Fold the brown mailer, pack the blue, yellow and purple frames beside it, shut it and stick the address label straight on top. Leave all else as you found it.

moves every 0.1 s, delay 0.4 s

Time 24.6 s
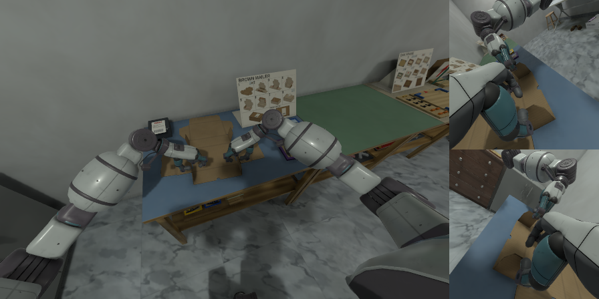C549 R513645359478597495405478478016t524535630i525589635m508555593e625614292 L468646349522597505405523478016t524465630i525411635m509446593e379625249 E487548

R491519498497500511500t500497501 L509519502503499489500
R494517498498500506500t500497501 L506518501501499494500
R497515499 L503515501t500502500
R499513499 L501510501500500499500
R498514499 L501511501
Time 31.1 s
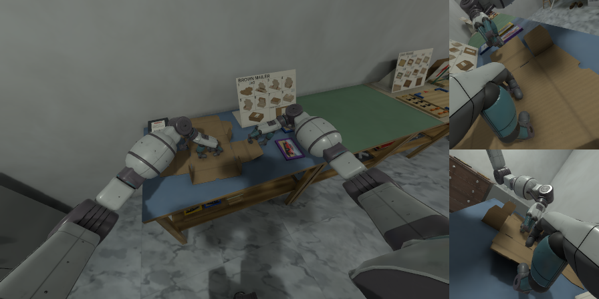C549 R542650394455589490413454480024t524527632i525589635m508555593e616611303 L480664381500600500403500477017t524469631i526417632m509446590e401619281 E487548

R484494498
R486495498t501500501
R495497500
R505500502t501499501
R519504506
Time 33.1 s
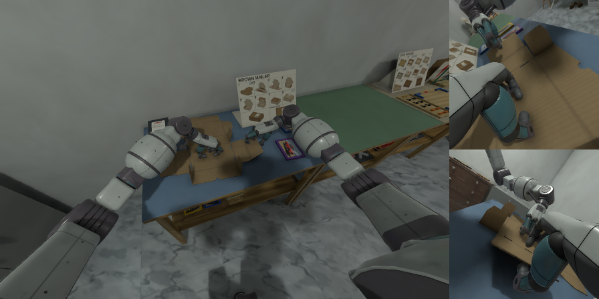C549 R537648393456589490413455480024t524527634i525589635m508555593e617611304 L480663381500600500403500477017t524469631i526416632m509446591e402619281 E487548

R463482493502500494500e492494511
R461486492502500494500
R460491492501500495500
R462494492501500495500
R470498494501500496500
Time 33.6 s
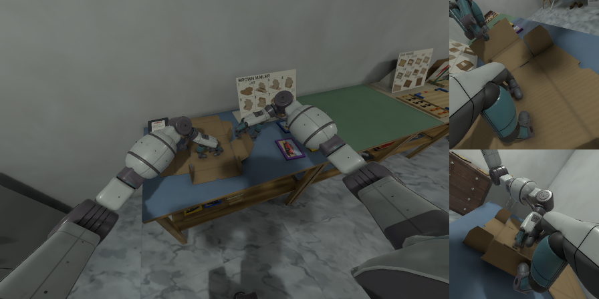C549 R520633389467594492408466479024t524527633i525589635m508555593e615607308 L480664381500600500403500477017t524469631i526416632m509446591e402619281 E487548

R480497497501500497500
R494493500500500498500
R505487503501500497500
R510479504502500494500
R509475503502500491500
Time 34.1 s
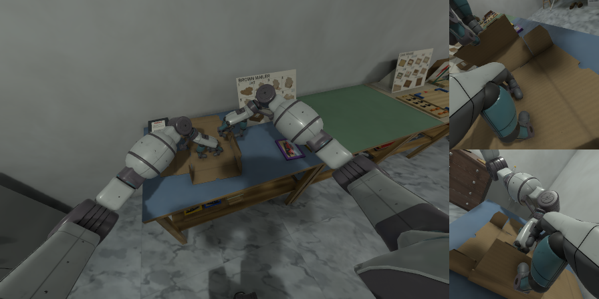C549 R504629385475597494406475478024t524527633i525589635m508555593e608607313 L480663381500600500403500477017t524469631i526416632m509446591e402619281 E487548

R504482502501500493500
hold
hold
R501501502
hold
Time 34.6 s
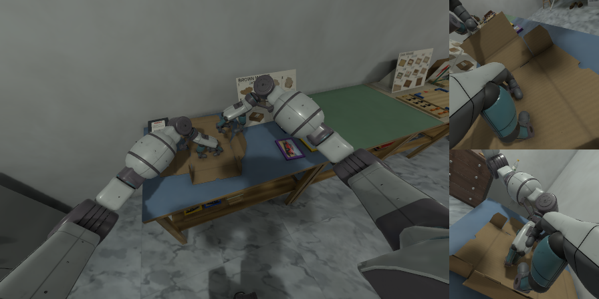C549 R507620386485599497404484478023t524528633i525589635m508555593e610600317 L480664381500600500403500477017t524469631i526416632m509446591e402619281 E487548

hold
hold
R499502503
hold
hold
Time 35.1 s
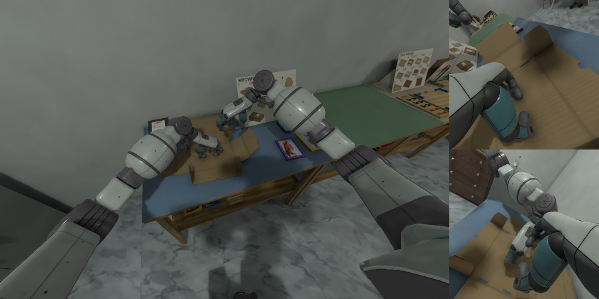C549 R508619386486599497404485478023t524528633i525589635m508555593e610600317 L480663381500600500403500477017t524469631i526416632m509446591e402619281 E487548

R500501501
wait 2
R499496501500500498500
R498491501501500496500
R498492501501500496500
hold
R500501502
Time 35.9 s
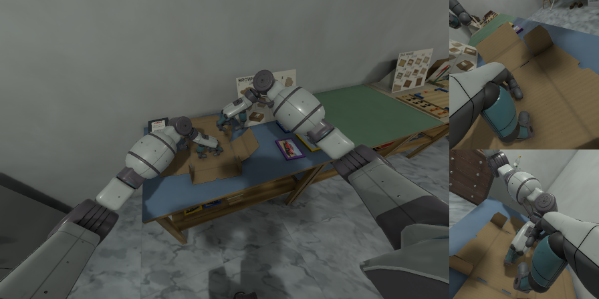C549 R507620386486599497404485478023t524528633i525589635m508555593e609600318 L480663381500600500403500477017t524469631i526416632m509446591e402619281 E487548

Re502497501
hold
hold
hold
Rt500499502i499501503m500500501
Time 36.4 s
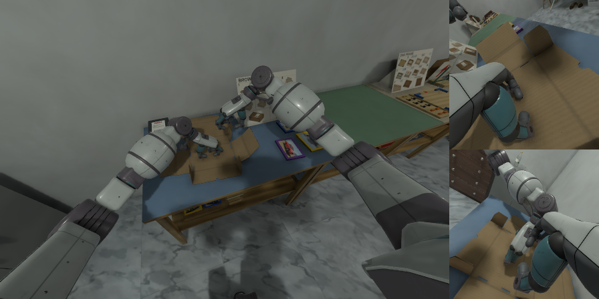C549 R507617386490599498403490478023t524528633i525589635m508555593e609597319 L480663381500600500403500477017t524469631i526416632m509446591e402619281 E487548

Rt501493510i499509512m500501514
Rt501479519i501525519m498514539
Rt499467517i504532515m497550556
Rt499468508i505526505m498565545
Rt497480500i504512499m500553520
Rt498492499i502507499m501528502
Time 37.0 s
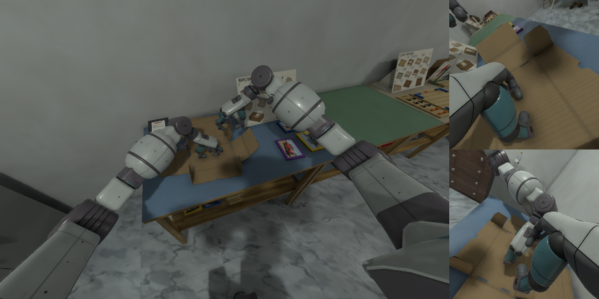C549 R507617386490599498403490478038t525520644i524601649m508556610e609597320 L480663381500600500403500477017t524469631i526416632m509446591e402619281 E487548

Rt498496499m500515499
Rm500509500
R500501501t500505501i500494501m500496500 L499509499
R500502500t500509501i500490501m500489500 L499506499
R499502499500500499500t500512501i500488501m500488500 L498502499
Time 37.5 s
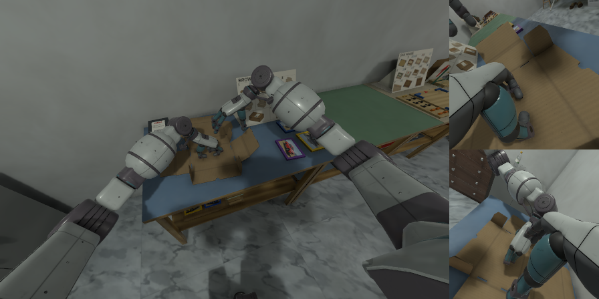C549 R507617386490599498403490478119t522487652i529629653m506625654e609597319 L480663381500600500403500477017t524469631i526416632m509446591e402619281 E487548

R498503497500500498500t500511500i500489500m500490500 L498494499
R497502495500500498500t500510500i500494500m500495500 L496486499
R497503493501500497500t500505500i500495500m500495500 L489480497500500499500t500502500m500500502
R498503492501500497500t500503500m500499500 L479479495501500498500t500501500i500499500
R498504491501500497500t500509500i500493500m500496500 L466484492501500497500
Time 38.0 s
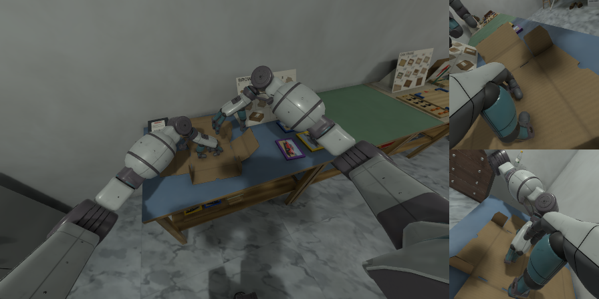C549 R507618385492600498403491478093t522501653i529614654m506615654e609597319 L479662380500600500403500477022t524471633i525413635m509446591e401618280 E487548

R497504491500500497500t500501500i500499500m500499500 L455488490501500496500
R497505492500500497500m500498500 L448493488500501495500
R496506493501500497500 L446495487500501495500
R495510494 L446498488500500496500
R493516494500500498500 L446501487
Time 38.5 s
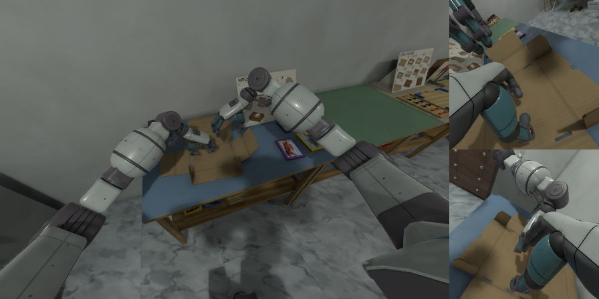C549 R506619381496600499403496478080t522509653i529608654m506611654e610597319 L467653377504600502403504477023t524472633i525411635m509446593e391616275 E487548

R492524495 L446504488500500498500
R490530497 L446505488
R489533497 L449507488e478492480
R488533497 L453505490499500499500e481491483
R488532497 L465504492
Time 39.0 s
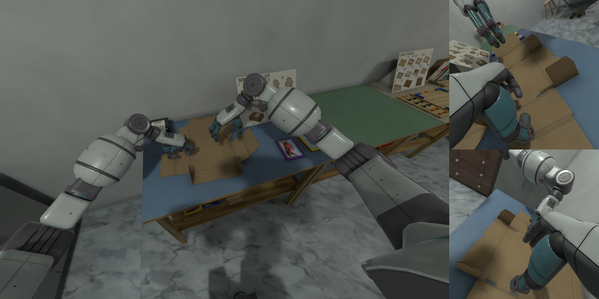C549 R503625378500600500402500478084t521506653i529610654m506610654e609599318 L440652371510599503403510478023t524472633i525411635m509446593e377615262 E487548

R489534497 L478503495
R489533497 L491502498500500500500
R490529497 L497501500
R493521498
R495513499
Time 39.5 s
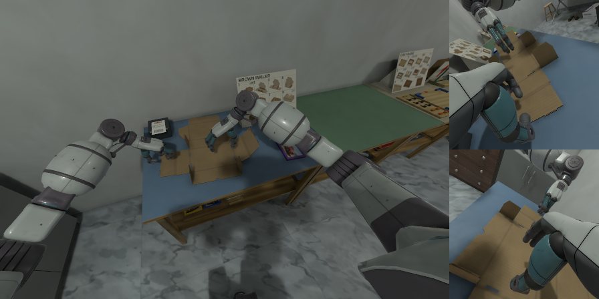C549 R498642377500600499402500478084t521506653i529610654m506610654e605606315 L419654366512599503403512478023t524472633i525411635m509446593e370612254 E487548

R497506499
R499503499
hold
hold
hold
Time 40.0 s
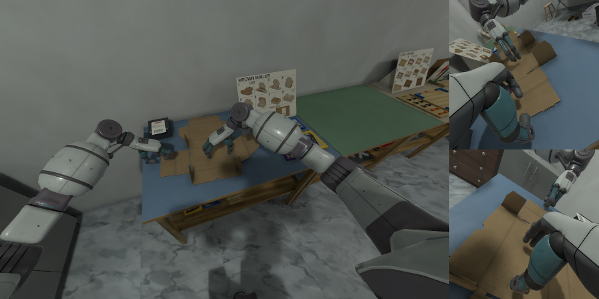C549 R494651376500600499402500478084t521506653i529610654m506610654e602610314 L418654366512599503403512478023t524472633i525411635m509446593e369612254 E487548

hold
R500500499
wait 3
R500502500500499500500
R500505500
R500509500 L501503500
R499513500 L501507500
R499514500 L502513500
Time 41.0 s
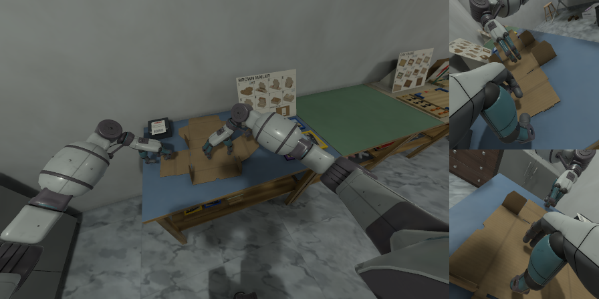C549 R494652376500600500403500478084t521506653i529610654m506610654e602610314 L418654366512599503403512478023t524472633i525411635m509446593e369612254 E487548

R500512500 L502516500
R501511501 L502517500
R501513501i501500500m499501501 L502515501
R501515501 L503511502
L505508503
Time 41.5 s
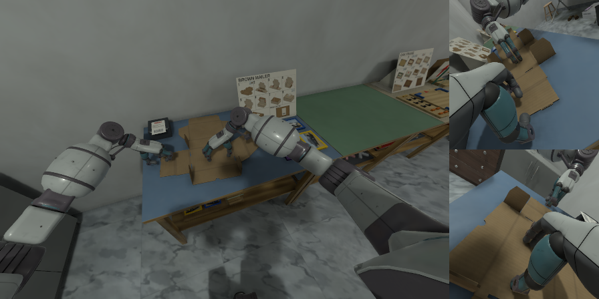C549 R493656376499600500403499477084t521506653i529610654m506609654e601612313 L419659366512599503403512478023t524472633i525411635m509446593e370614254 E487548

R502516501t500501500m499502501 L507505503
Rm499503502 L509504504
L508504504
L508504504t500500501
Rt499502501i501500501m498504502
